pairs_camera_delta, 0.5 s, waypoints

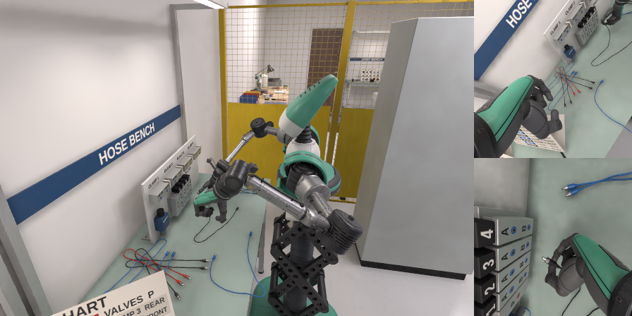R -212 215 1514, -71 63 -32, 11 55 82, 0, tips 19 36 106, 19 56 107, 7 45 63, -10 43 56, -22 42 51. L -74 191 829, 0 92 40, 81 23 -54, 10, tips 17 -29 107, 18 -65 108, 6 -44 74, -10 -40 66, -21 -39 60. Base. Camera 886, -1 -92 -40

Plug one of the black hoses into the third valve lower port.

R: position x=-41 y=+31 z=+23 rotation rx=+0.5 ry=+0.0 rz=-0.4 thumb thumb_x=+2 thumb_y=+17 thumb_z=-11 index index_x=+4 index_y=-17 index_z=-13 middle middle_x=+0 middle_y=+0 middle_z=+0 ring ring_x=+0 ring_y=+1 ring_z=-1 little little_x=+0 little_y=+0 little_z=+0 | L: position x=+0 y=+0 z=+0 rotation rx=-0.3 ry=+0.0 rz=-0.1 grip=+1 thumb thumb_x=+0 thumb_y=+0 thumb_z=-1 index index_x=+0 index_y=+0 index_z=+0 middle middle_x=+0 middle_y=+0 middle_z=+0 ring ring_x=-1 ring_y=+0 ring_z=+0 little little_x=+0 little_y=-1 little_z=+0 | base forward=+0 left=+0 turn_left=+0.0
